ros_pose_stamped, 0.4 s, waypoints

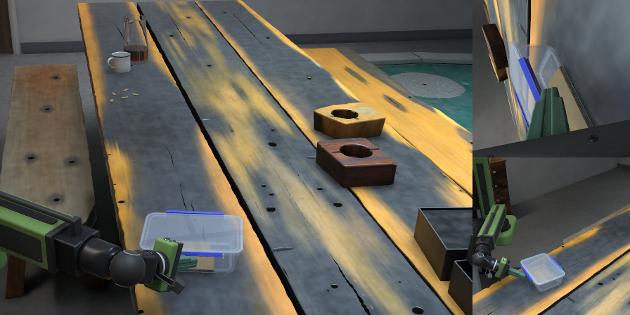R 291 -558 66, 90 0 -44, -44 0 -90, 0. Camera -810 -1292 969, 79 44 -43, 51 -86 4
pose: {position: {x: 0.2913, y: -0.5581, z: 0.0664}, orientation: {x: -0.602, y: 0.600, z: -0.374, w: 0.372}}
gripper: {position: 0.0000}

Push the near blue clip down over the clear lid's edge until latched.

pose: {position: {x: 0.3024, y: -0.5516, z: 0.0802}, orientation: {x: -0.590, y: 0.590, z: -0.389, w: 0.390}}
gripper: {position: 0.0001}
